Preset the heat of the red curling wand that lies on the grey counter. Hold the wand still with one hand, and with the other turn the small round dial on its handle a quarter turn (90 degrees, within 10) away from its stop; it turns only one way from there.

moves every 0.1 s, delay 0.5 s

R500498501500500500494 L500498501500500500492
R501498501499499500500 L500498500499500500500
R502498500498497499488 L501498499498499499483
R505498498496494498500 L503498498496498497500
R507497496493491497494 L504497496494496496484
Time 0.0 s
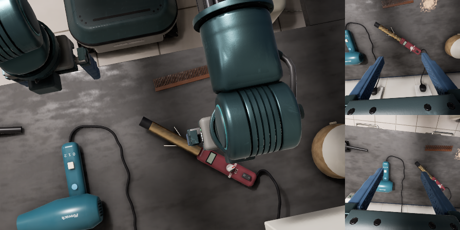C584 R460648282500600500598500519080e450585305 L519648258500600500598500519080e515585284

R510497495491489496500 L506497494492495496500
R511495495490487496494 L507496493491495495492
R512494494489487497500 L507495493491495495500
R512493494488487497494 L507494493491495495492
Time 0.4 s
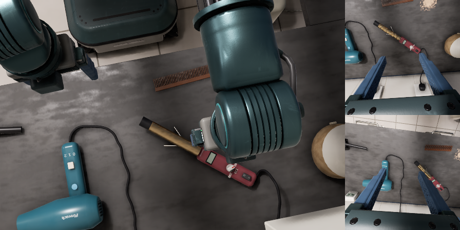C584 R461648282501600498597500522068e450585305 L520648257501600499598499520064e515585284

R512492494488487497500 L507493492490495495500
R512491494488486498497 L507492492490495495496
R512490494488487499500 L507491493490495496500
R512489493487487499500 L508491493490495496500
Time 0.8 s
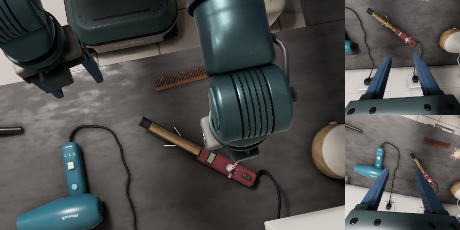C584 R465647279507599486592499539056e450585310 L523647254508599487596496527046e513585288

R512488494487488499500 L508490493490495496500
R512487494487488500500 L507488493489495496500
R512486494487488500500 L506488493489496496500
R512486494487488501500 L507487493490496496500
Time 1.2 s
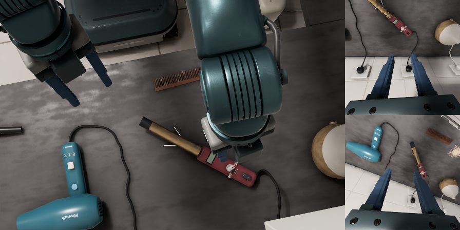C584 R471644276515595471582504557047e450585316 L526645251516595475593493535034e512585292

R512485494486488501500 L507486492489496496500
R512483494486489501500 L507485492489496497500
R511483494486490502500 L507485493490496497500
R510484495487491502500 L506486494491496497500
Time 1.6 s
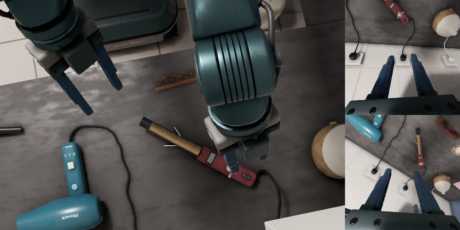C584 R476640273522588457571516569047e450585321 L529641247524589462590494543034e510585296

R509487496490493502500 L505488495492497498500
R506490498493495501500 L503491497494498499500
R503493499496497500500 L502494499
R500496500498499500500
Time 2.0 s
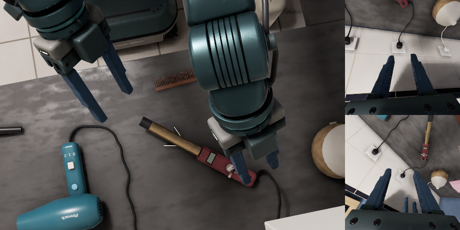C584 R481634270529578445558532575047e451585325 L533636243530581450587497549034e509585300

hold
hold
hold
hold
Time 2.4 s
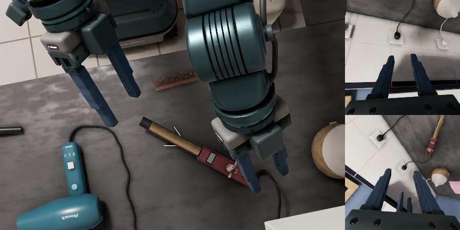C584 R485630268533571438549543576047e452585328 L535633241534575444585500553034e509585302

R499498502
hold
R499498502
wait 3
R499500501 L499500501
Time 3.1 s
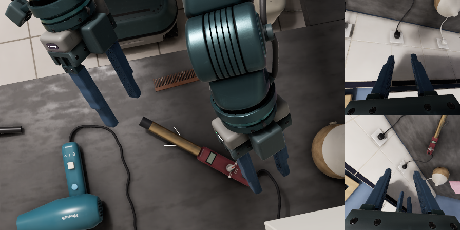C584 R485629268533571437549544575047e452585328 L535632241535575444585500553034e509585302

R499504501e500505500 L499503501e499505500
R500508501e500510500 L499507501e499510500
R500512501e500514500 L500511501e500514500
R500516501e500518500 L500515501e500518500
R499519501e500520500 L500519502e500520499
R499523501e501521499 L499523502e500521498
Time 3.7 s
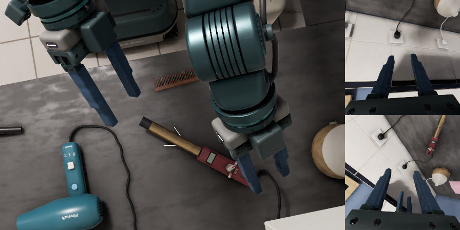C584 R485630268533571437549544575047e452585329 L535633241535575444585500553034e509585302

R499526502e501522497 L499526501e501522496
R500526501e502522497 L500526500e501522496
R500525501e501522498 L500525501e501522498
R500525501e501522499 L500525502e500522499
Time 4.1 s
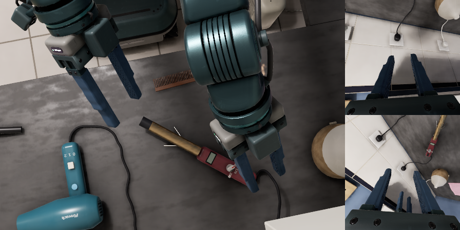C584 R485635268533571437549544575047e452591329 L535638241535575444585500553034e509591302

R499524502e500522499 L499524502e500522499
R499523501e500522500 L499523501e499522499
R499523501e500522499 L499523501e499522499
R500523501e500522499 L500523501e500522499
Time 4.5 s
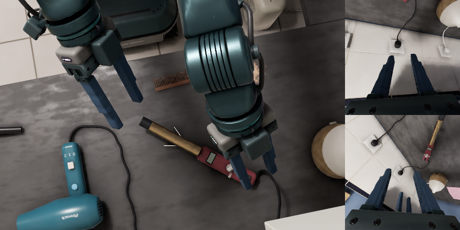C584 R485646268532572438549543576047e452600328 L535649241534576445585500553034e509600301

R500524501e501522499 L500523501e500522499
R500524501e501522499 L500523501e500522499
R499524501e500522499 L499524501e500522499
R499524501e500522499 L499524501e500522498
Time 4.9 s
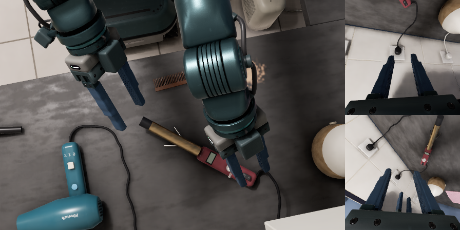C584 R485656268532572438549543576047e452610328 L535659241534576445585500553034e509610301

R499524501e500522499 L499524501e500522498
R500524501e501522499 L500524501e500522499
R500524501e501522499 L500523501e500522499
R500523501e500522499 L500523501e500522499
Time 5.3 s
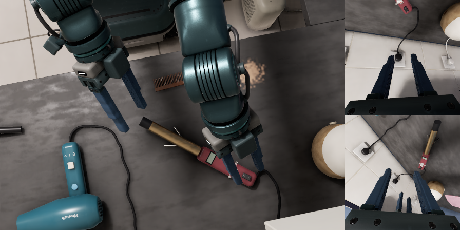C584 R485666268532572438549543576047e452620328 L535668241534576445585500553034e509620301

R499524501e500522499 L500524501e500522498
R499524501e500522499 L499524501e500522499
R499524501e500522499 L499524501e500522499
R500524501e501522499 L500524501e500522499
